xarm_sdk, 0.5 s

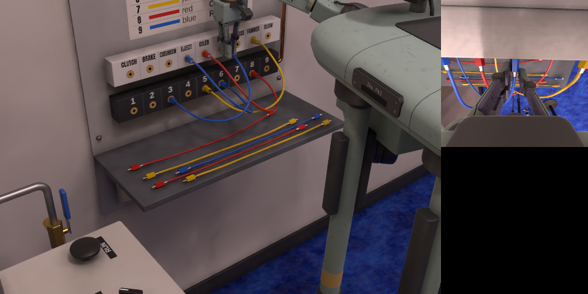R 772 112 1046, 3 1 -100, 28 -96 0, 14. Base. Camera -605 657 1637, 80 -30 -53, -35 -94 -1
arm.set_servo_cartesian([772.1, 112.1, 1045.7, 180.0, -1.7, 16.4])
arm.set_gripper_position(99)
base.move(0.0, 0.0, 0.0)

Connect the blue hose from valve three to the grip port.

arm.set_servo_cartesian([785.4, 115.4, 1045.9, 180.0, -2.1, 16.3])
arm.set_gripper_position(0)
